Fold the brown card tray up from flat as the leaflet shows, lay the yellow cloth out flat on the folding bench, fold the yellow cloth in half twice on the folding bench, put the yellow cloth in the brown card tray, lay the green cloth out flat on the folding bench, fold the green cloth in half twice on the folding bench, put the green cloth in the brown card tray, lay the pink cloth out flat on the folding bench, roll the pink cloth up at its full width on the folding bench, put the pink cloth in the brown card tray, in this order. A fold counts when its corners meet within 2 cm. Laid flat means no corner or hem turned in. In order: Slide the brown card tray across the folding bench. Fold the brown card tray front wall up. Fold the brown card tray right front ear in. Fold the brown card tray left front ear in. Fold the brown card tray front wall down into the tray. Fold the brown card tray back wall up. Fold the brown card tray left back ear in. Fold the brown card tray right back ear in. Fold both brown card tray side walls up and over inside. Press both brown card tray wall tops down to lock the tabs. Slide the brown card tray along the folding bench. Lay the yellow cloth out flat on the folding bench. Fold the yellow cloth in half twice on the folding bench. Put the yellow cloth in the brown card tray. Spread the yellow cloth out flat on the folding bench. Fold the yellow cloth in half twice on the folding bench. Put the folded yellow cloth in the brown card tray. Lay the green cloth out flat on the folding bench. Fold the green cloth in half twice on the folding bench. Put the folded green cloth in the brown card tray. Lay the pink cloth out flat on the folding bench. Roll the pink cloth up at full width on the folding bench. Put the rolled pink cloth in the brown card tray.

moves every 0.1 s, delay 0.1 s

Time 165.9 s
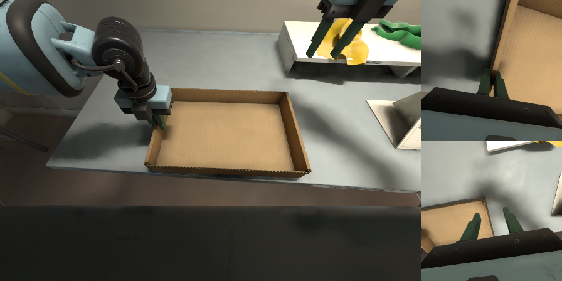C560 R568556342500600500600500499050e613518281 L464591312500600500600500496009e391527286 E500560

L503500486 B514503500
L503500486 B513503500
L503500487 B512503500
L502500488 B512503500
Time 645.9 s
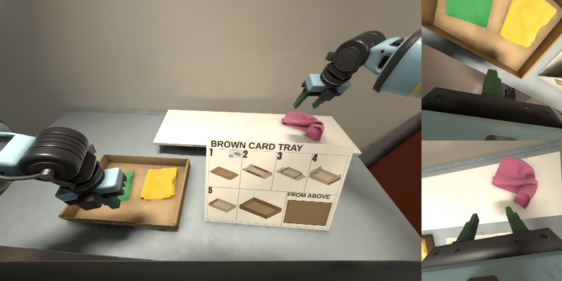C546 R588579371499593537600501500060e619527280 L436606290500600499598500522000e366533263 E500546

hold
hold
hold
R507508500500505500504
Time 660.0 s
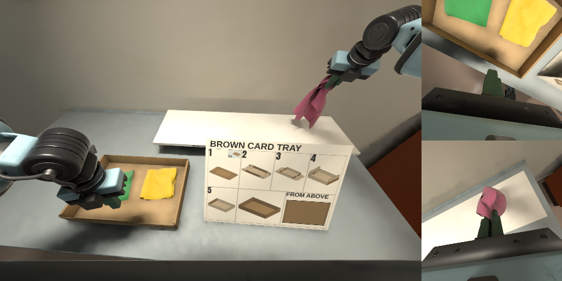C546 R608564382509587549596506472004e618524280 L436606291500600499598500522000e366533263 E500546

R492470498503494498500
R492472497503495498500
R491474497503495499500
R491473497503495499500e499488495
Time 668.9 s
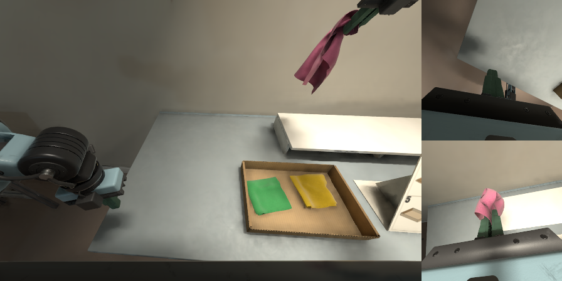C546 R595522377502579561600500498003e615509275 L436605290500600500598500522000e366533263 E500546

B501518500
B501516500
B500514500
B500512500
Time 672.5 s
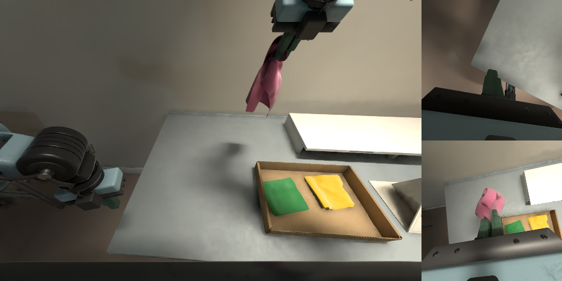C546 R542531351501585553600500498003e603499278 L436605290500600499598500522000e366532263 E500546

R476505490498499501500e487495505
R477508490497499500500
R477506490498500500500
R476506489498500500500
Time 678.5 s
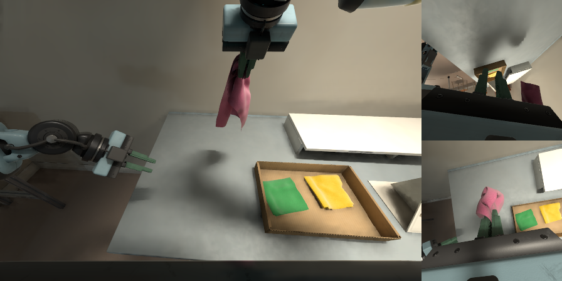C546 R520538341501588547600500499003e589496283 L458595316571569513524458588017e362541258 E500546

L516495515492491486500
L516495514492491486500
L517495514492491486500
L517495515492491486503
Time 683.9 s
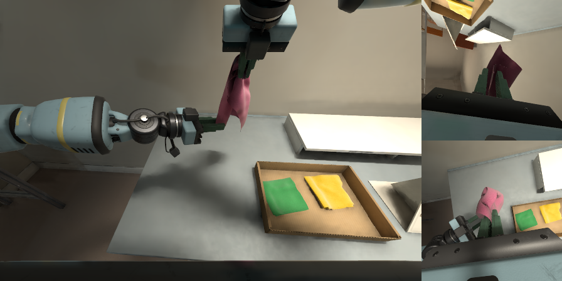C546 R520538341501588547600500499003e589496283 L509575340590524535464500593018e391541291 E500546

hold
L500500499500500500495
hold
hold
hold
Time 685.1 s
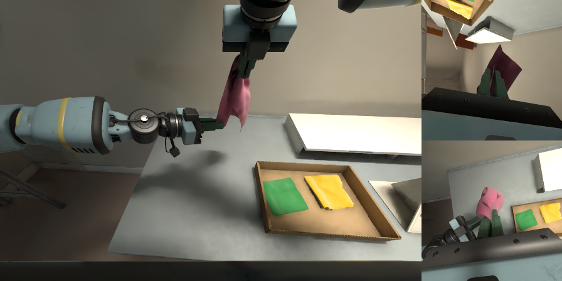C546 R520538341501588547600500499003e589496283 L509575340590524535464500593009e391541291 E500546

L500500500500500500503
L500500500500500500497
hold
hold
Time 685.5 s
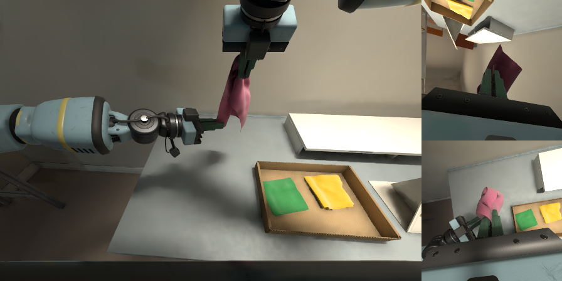C546 R520538341501588547600500499003e589496283 L509575340591524535464500593005e391541291 E500546

hold
L500499500500500500495
hold
L500500500
hold
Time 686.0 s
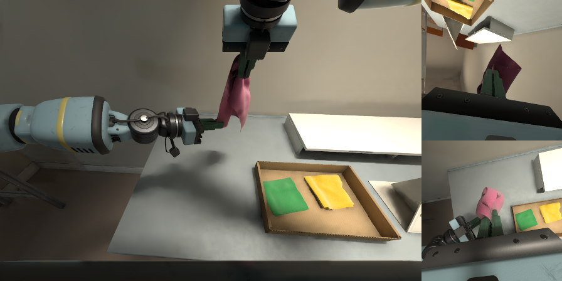C546 R520538341501588547600500499003e589496283 L509575340591524535464500593002e391541291 E500546

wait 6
R503504500500498501500 L493493500499501503500
R505508499499497502500 L486485499497501506500
R507509498498496502500 L484482499497501508500
R507508498498495502500 L485482499497501508500
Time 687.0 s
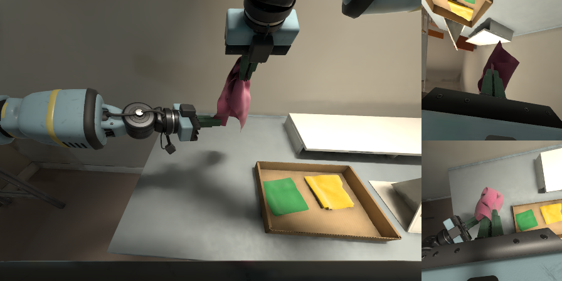C546 R521540341498589546600501501003e591497283 L506571340590528534465500594002e390534289 E500546

R507508499499496502500 L484482499497501508500
R507509499499496502500 L483482499497501508500
R507509498498496502500 L483482499497501508500
R507509498498496502500 L484483498497501508500
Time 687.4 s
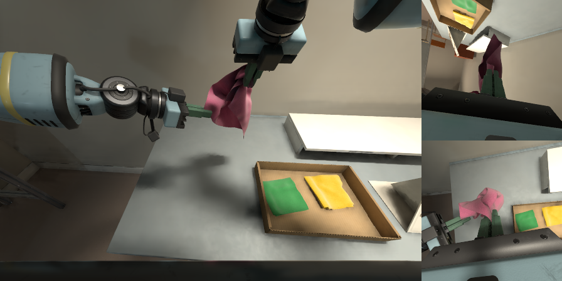C546 R524543340493589544600505508003e597501283 L499563340586540531466500594002e389518283 E500546

R507508499498496502500 L484482498497501508500e504468483
R506509499499496502500 L484482499497501508500e505470483
R504511498499495502500 L490481498497501509500e508474487
R501513497499495502500 L496480498497501510500e511476490
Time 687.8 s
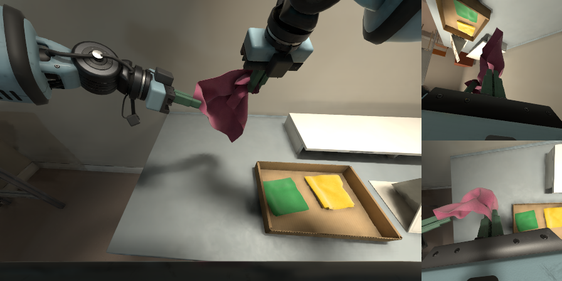C546 R527547339487590541599508513003e602505282 L491555339581552528467500595002e390504276 E500546

R499514498499495503500 L498480499497501510500e512479492
R500514498499495503500 L498482498497501509500e511484494
R500512499500495503500 L498480498497501509500e510487495
R500513498500495503500 L498480498497501510500e510490497
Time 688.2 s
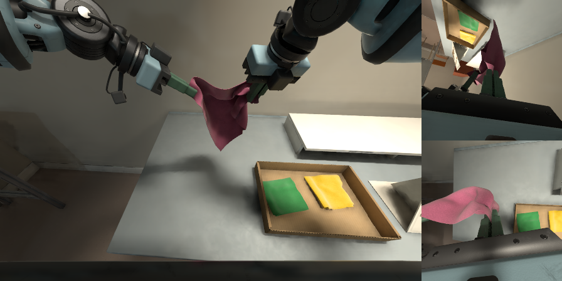C546 R527553338480590539597512521003e606509283 L490547338573564524469500595002e395495272 E500546

R500514498499495503500 L498480498497501510500e510491499
R500513498499495503500 L498479497497501510500e510492499
R499513498499495502500 L498480497497501509500e510493500
R499513498499495502500 L498483498497501509500e510496502
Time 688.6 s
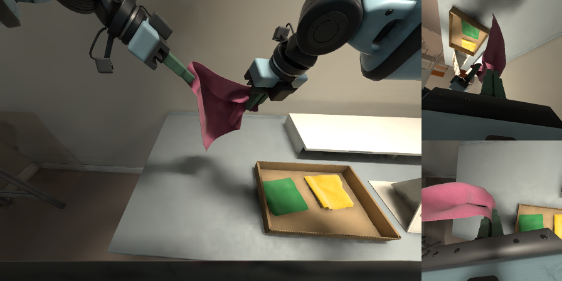C546 R527559338474589536594516528003e610514283 L489537337563575520470500595002e400491272 E500546

R499506499 L499487499e507497501
R500503500500499501500 Le502500501
R500500500 L499500499500500500500
hold
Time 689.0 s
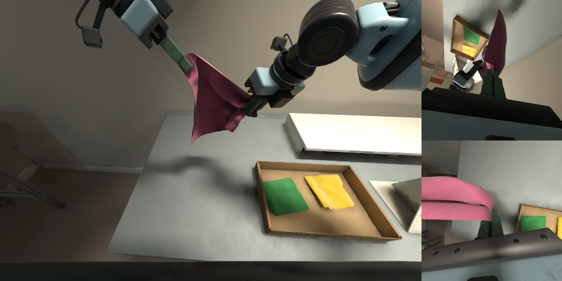C546 R526562337470589534593519533003e611516283 L488532336557581517471500596002e402490272 E500546

L500500500
hold
hold
R501501500
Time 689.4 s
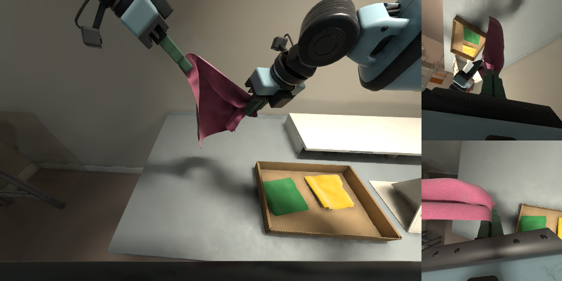C546 R527562337470589534593519533003e611516283 L488532336556581517471500596002e402490272 E500546

hold
hold
hold
hold
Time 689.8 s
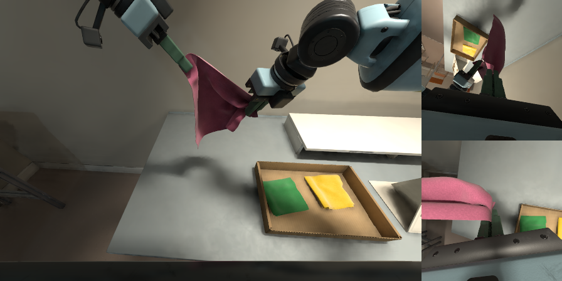C546 R527562337470589534593519533003e612516283 L488532336556581517471500596002e402490272 E500546

hold
hold
hold
hold
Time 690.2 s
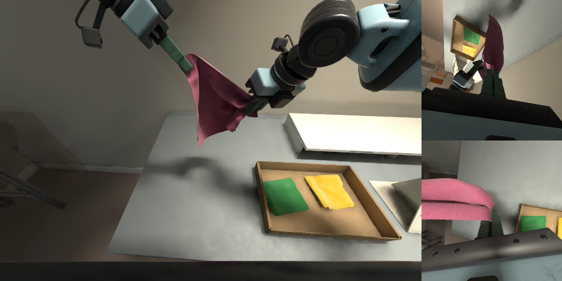C546 R527562337470589534593519533003e612516282 L488532336556581517471500596002e402490272 E500546

hold
hold
hold
hold
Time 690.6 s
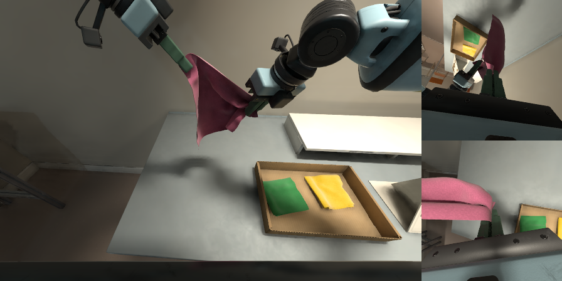C546 R527562337470589534593519533003e612516282 L488532336556581517471500596002e402490272 E500546

hold
hold
R501499500500500500513
R502499500500500500530
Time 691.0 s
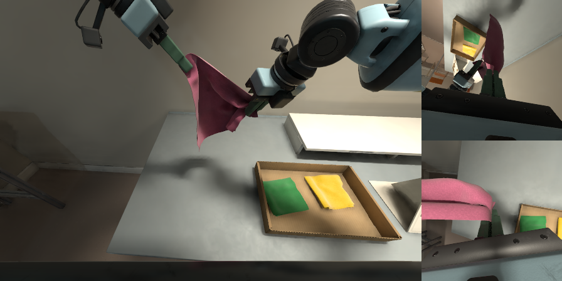C546 R527562337470589534593519533003e612516283 L488532336556581517471500596002e402490272 E500546

R503499499
R502500498500500500533
R501499499
R502499499500499500500
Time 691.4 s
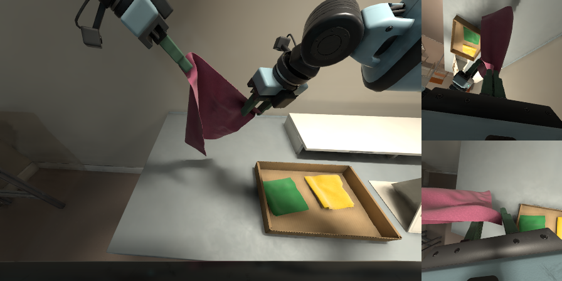C546 R528562337470589534593519533046e612517282 L488532336557581517471500596002e402490272 E500546

R508499496502497502500
R514500493504494505500
R517501491505492507500e526512480
R517501491505492507500
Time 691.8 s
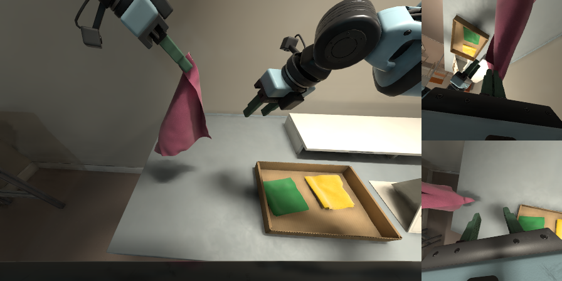C546 R531562335465587536590521538050e618519278 L488532336557581517471500596002e403490272 E500546

R517500490505492506500
R516503490505492506496
R508507494507493506500
R500512498509493507497
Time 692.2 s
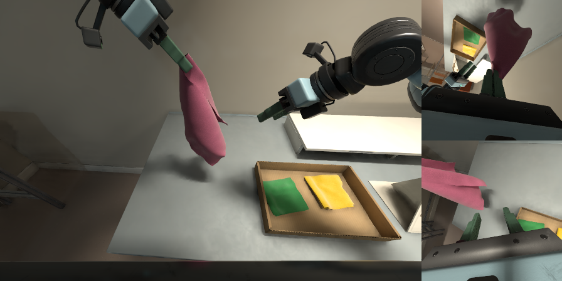C546 R539563331452580537582526550046e629526268 L488532336557581517471500596002e402490272 E500546

R496514498510493507500
R495514497511494507497
R496514497511494507500
R496514496511493508497
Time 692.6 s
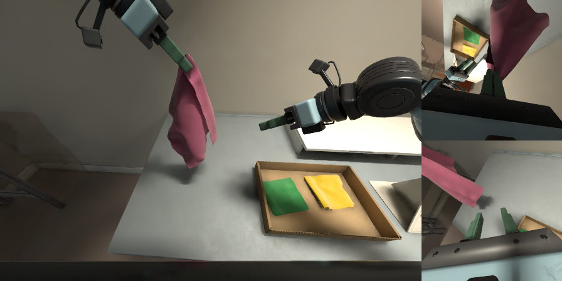C546 R538568329441568543574525562040e634534263 L488532336557581517471500596002e402490272 E500546

R496514496511493508500
R497514496511494507496
R497513497511494507500
R496513497510493507497
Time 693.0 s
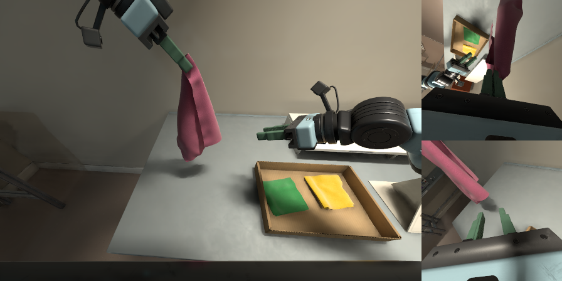C546 R536575328429553547565521573033e638541258 L488532336557581517471500596002e402490272 E500546

R496514496510493507500
R496513496511493507497
R496511496509494507500
R497510497508495506500
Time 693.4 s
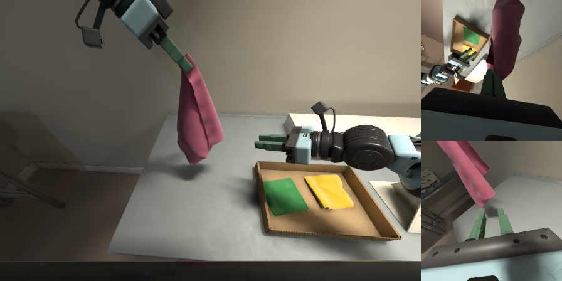C546 R534580326419537546554515583027e639547255 L488532336557581517471500596002e402490272 E500546

R498509498508496505496
R498509498507496504500
R497509497507496504500
R497508497507496504497
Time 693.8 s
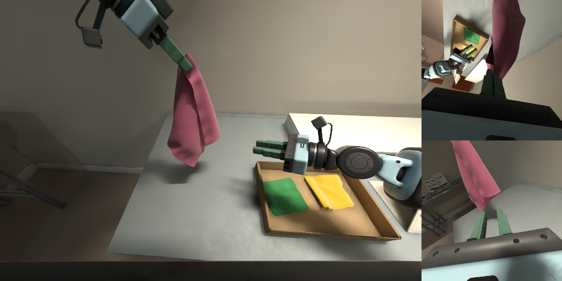C546 R533584325414526544547510588023e640557253 L488532336557581517471500596002e402490272 E500546

R498509496507496504500
R497510496508495505500e493535490
R498510497508495506500e492533490
R499505499505497504500e495520494
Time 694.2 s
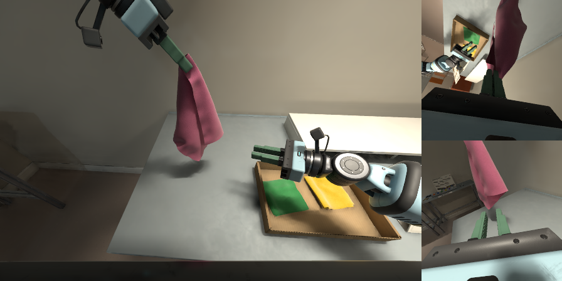C546 R532588324410515540541503591020e638572249 L488532336557581517471500596002e402490272 E500546

hold
R500500500
hold
hold
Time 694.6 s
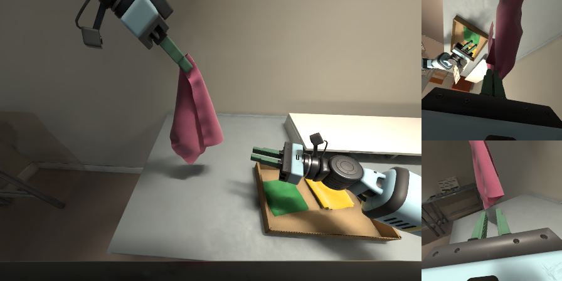C546 R532590323408510538538500592020e636577248 L488532336557581517471500596002e402490272 E500546

hold
hold
hold
hold
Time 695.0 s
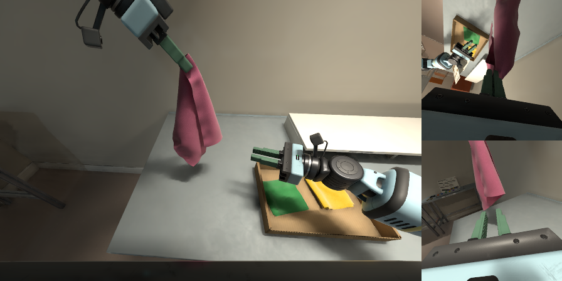C546 R532590323408510538538500592020e636577248 L488532336557581517471500596002e402490272 E500546

hold
hold
hold
hold
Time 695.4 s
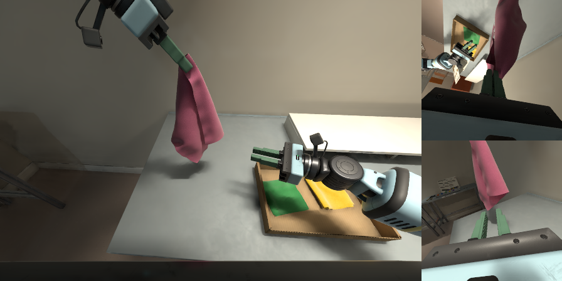C546 R532590323408510538538500592020e636577248 L488532336557581517471500596002e402490272 E500546

hold
hold
hold
hold
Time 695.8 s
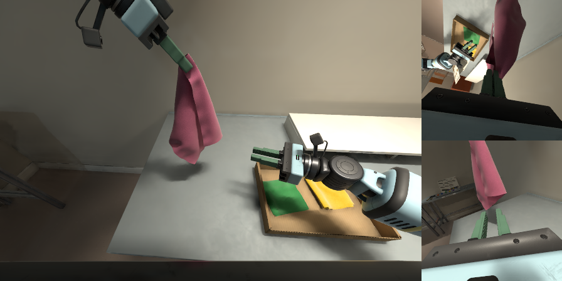C546 R532590323408510538538500592020e636577248 L488532336557581517471500596002e402490272 E500546

hold
hold
hold
hold
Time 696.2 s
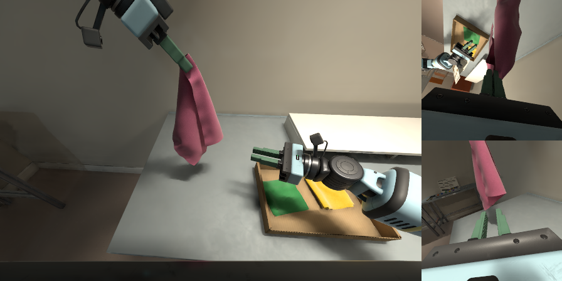C546 R532590323408510538538500592020e636577248 L488532336557581517471500596002e402490272 E500546

hold
hold
hold
hold
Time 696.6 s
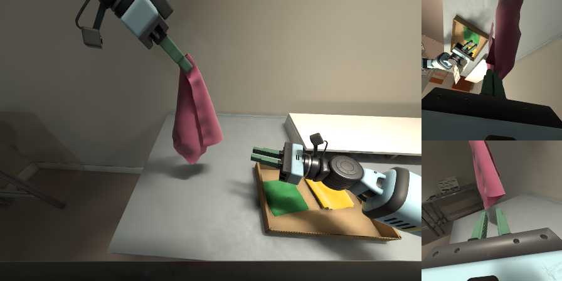C546 R532590323408510538538500592020e636577248 L488532336557581517471500596002e402490272 E500546

hold
hold
hold
hold
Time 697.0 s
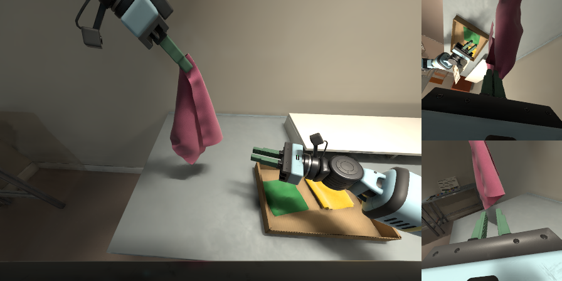C546 R532590323408510538538500592020e636577248 L488532336557581517471500596002e402490272 E500546

hold
hold
hold
hold
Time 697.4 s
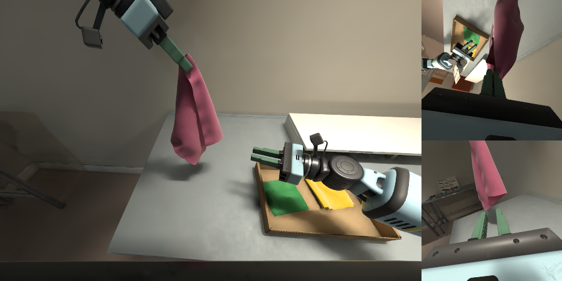C546 R532590323408510538538500592020e636577248 L488532336557581517471500596002e402490272 E500546

hold
hold
hold
hold
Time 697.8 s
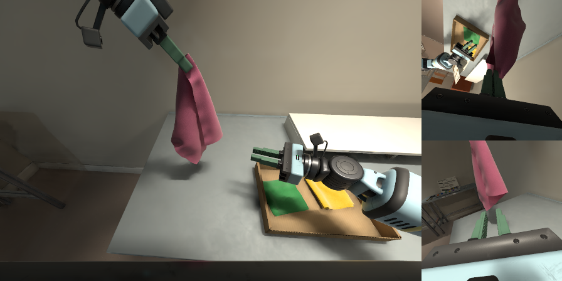C546 R532590323408510538538500592020e636577248 L488532336557581517471500596002e402490272 E500546

hold
hold
hold
hold
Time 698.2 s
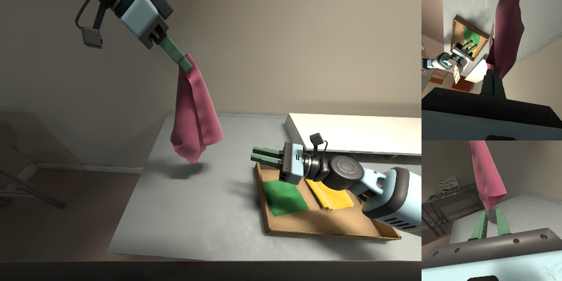C546 R532590323408510538538500592020e636577248 L488532336557581517471500596002e402490272 E500546

hold
hold
hold
hold
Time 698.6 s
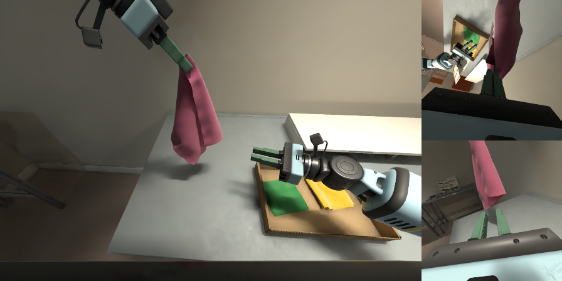C546 R532590323408510538538500592020e636577248 L488532336557581517471500596002e402490272 E500546

hold
hold
hold
hold
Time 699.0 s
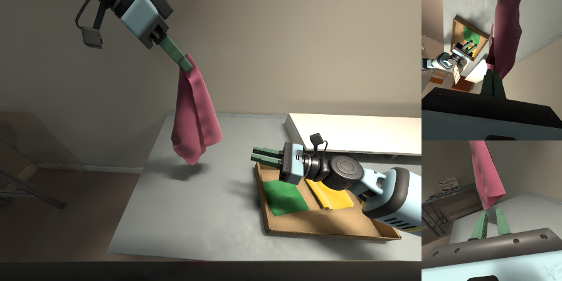C546 R532590323408510538538500592020e636577248 L488532336557581517471500596002e402490272 E500546

hold
hold
hold
hold
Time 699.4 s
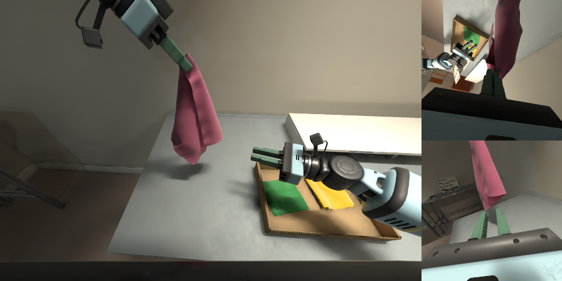C546 R532590323408510538538500592020e636577248 L488532336557581517471500596002e402490272 E500546

hold
hold
hold
hold
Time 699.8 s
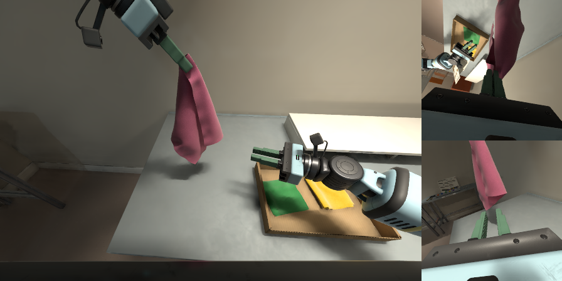C546 R532590323408510538538500592020e636577248 L488532336557581517471500596002e402490272 E500546

hold
hold
hold
hold
L500501499499501505500e505501504
